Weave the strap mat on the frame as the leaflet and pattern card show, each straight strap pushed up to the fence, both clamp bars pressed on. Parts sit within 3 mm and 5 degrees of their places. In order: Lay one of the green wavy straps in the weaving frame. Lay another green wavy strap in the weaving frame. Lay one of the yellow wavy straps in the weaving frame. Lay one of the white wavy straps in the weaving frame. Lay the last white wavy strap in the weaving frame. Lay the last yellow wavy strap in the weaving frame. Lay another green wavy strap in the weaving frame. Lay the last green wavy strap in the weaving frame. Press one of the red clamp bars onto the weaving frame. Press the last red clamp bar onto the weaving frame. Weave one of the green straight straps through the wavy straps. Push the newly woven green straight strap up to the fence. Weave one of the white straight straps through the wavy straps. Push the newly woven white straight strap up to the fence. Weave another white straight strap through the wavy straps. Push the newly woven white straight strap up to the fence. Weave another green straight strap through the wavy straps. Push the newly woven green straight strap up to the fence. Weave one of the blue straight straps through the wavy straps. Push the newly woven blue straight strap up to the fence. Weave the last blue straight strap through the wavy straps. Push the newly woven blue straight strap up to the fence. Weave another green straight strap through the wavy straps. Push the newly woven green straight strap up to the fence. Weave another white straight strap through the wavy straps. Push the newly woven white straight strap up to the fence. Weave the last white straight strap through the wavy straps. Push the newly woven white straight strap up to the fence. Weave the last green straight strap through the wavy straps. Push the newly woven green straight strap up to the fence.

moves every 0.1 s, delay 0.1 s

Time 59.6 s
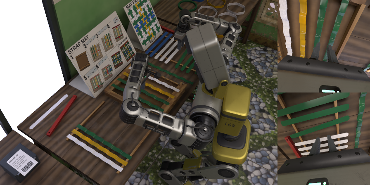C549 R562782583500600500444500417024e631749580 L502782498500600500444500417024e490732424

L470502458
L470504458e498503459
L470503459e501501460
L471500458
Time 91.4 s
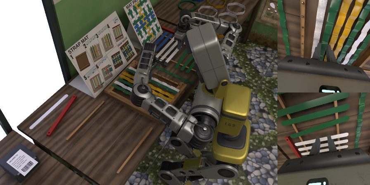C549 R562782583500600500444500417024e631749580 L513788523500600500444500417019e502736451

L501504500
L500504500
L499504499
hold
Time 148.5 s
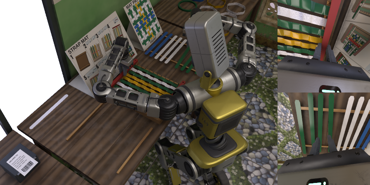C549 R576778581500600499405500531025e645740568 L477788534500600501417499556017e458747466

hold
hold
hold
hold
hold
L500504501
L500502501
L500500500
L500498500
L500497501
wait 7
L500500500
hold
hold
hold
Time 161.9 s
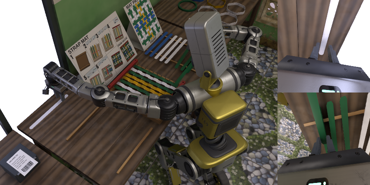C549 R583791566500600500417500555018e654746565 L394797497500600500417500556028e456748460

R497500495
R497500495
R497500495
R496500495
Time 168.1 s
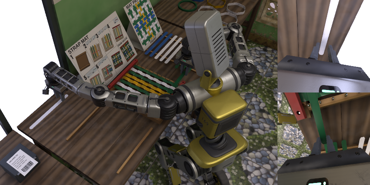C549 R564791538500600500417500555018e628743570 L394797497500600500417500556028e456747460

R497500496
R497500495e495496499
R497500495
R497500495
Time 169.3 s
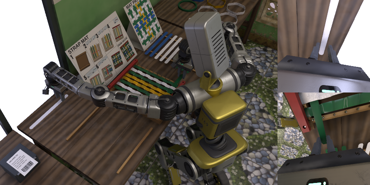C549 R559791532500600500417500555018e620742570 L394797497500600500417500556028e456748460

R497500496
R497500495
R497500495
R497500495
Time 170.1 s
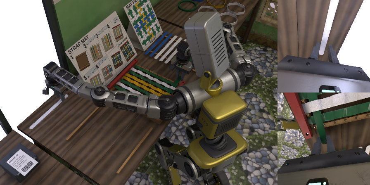C549 R556791528500600500417500555018e616741569 L394797497500600500417500556028e456748460

hold
hold
R500500500
hold
hold
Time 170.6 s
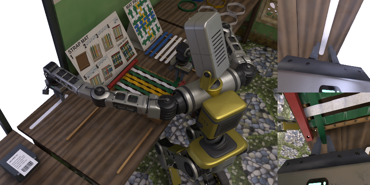C549 R555791527500600500417500555018e614741569 L394797497500600500417500556028e456748460

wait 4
R500500500500500500515
R500500500500500500506
hold
hold
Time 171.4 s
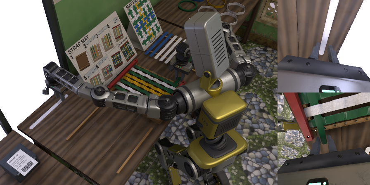C549 R555791527500600500417500555024e614741569 L394797497500600500417500556028e456748460

hold
R503500505
R508499511
R511499514
R511499514
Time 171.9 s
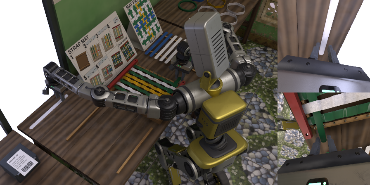C549 R557791529500600500417500555024e617741569 L394797497500600500417500556028e456748460

R507500510
R503500505
R500500501
hold
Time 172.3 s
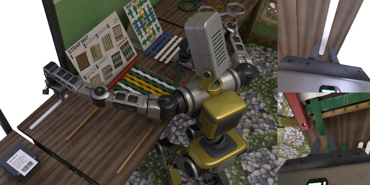C549 R560791533500600500417500555024e622742570 L394797497500600500417500556028e456748460

R500500500500500500476
R500500500
hold
hold
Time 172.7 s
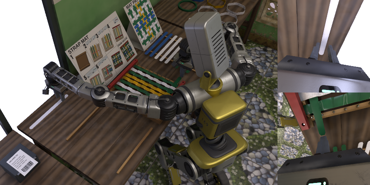C549 R560791533500600500417500555000e622742570 L394797497500600500417500556028e456748460

hold
R500500499
R499500497
R498500495
R497500495
R497500496
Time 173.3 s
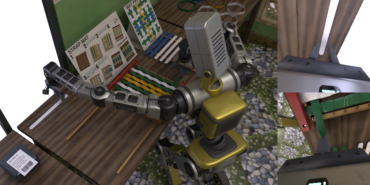C549 R560791532500600500417500555000e621742570 L394797497500600500417500556028e456748460

R497500496
R497500496
R496500496
R496500496
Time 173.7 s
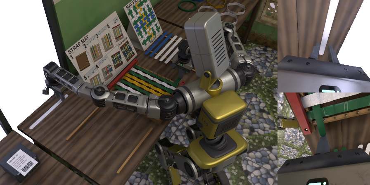C549 R558791530500600500417500555000e619742569 L394797497500600500417500556028e456748460

R497500495
R497500495
R497499495
R497499495
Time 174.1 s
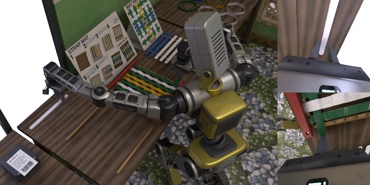C549 R557791528500600500417500555000e616741569 L394797497500600500417500556028e456748460

R497500496
R498500497
R499500498
hold
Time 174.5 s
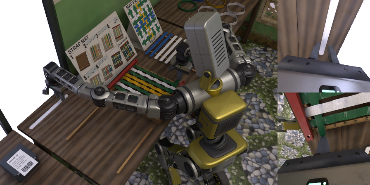C549 R556791526500600500417500555000e614741569 L394797497500600500417500556028e456748460

R499500499
R499500498
R499500498
R499500498
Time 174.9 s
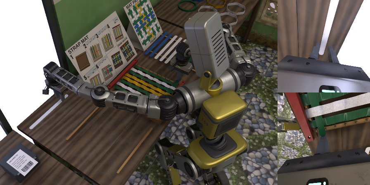C549 R555791526500600500417500555000e613741568 L394797497500600500417500556028e456748460

hold
R500500500
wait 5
R500500501
R505500507
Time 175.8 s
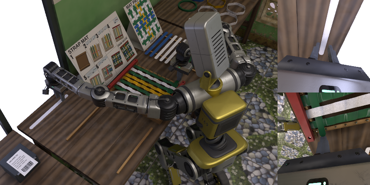C549 R555791525500600500417500555000e613741568 L394797497500600500417500556028e456748460

R510498514
R514495523
R516491531500500500525
R516488540500501500500
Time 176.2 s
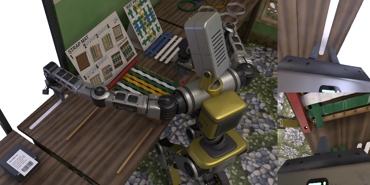C549 R560789533500600500417500555000e620741570 L394797497500600500417500556028e456748460

R516486545
R515486547
R514488548
R514491549
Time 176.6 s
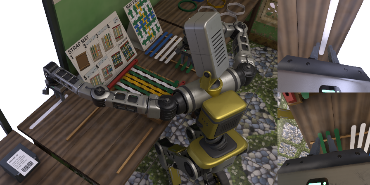C549 R566783553500600499417500556025e634741570 L394797497500600500417500556028e456748460

R514494550501501500500
R512497550
R510500550
R511500550500500500500
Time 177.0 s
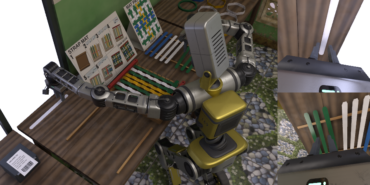C549 R571781572500600500418500557025e642742569 L394797497500600500417500556028e456748460

R513500550
R513500549
R512500548
R511500548
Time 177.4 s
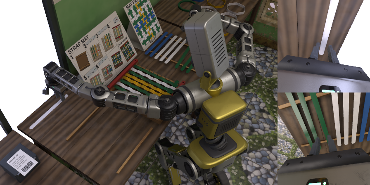C549 R577781593499600499418500557025e643743569 L394797497500600500417500556028e456748460

R511500549
R511499550
R510498550
R508498544
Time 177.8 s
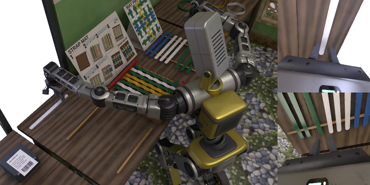C549 R582781615500600499418500557025e636742570 L394797497500600500417500556028e456748460

R507499537
R505499529
R502499521
R501500514
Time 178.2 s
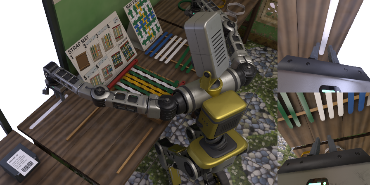C549 R586780632499600498418500557025e620739569 L394797497500600500417500556028e456748460

R500500507
hold
hold
hold
hold
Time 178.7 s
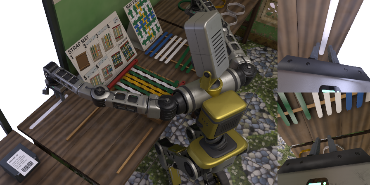C549 R586780634499600499417500557025e609737567 L394797497500600500417500556028e456748460

hold
L500501500
L500504500
L500506499
L500506499
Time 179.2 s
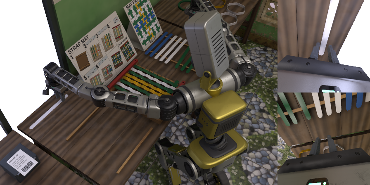C549 R586780635500600500418500557025e608737567 L394799497500600500417500556028e456748460

L500505500
L500504500
L500503500
L500502500
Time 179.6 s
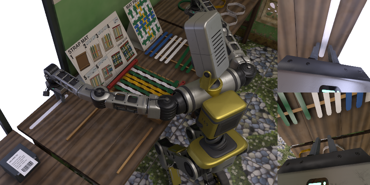C549 R586780635500600500418500557025e608737567 L394801497500600500417500556028e456749460

hold
L500501501
hold
L500500500
hold
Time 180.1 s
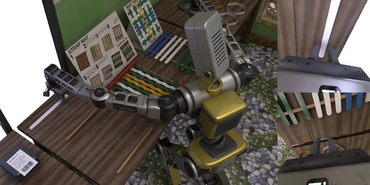C549 R586780635500600500418500557025e608737567 L394801497500600500417500556028e456750460

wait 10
L500501501
L500501501500500500486
hold
hold
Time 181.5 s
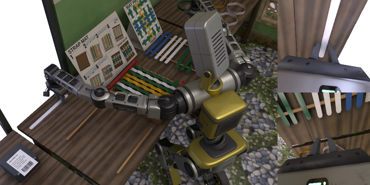C549 R586780635500600500418500557025e608737567 L394801497500600500417500556018e456750460

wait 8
L500498500
L500495500
L501490499
L503488498
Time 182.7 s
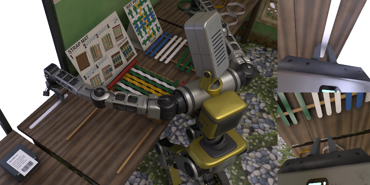C549 R586780635500600500418500557025e608737567 L394800497500600500417500556018e456749460

L506489495
L509490492
L512492491
L514493491500500499500
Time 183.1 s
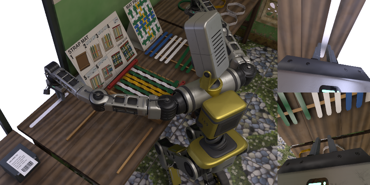C549 R586780635500600500418500557025e608737567 L397795495499600500417499556018e455748453

L514494491
L512495492
L508496494
L505497496
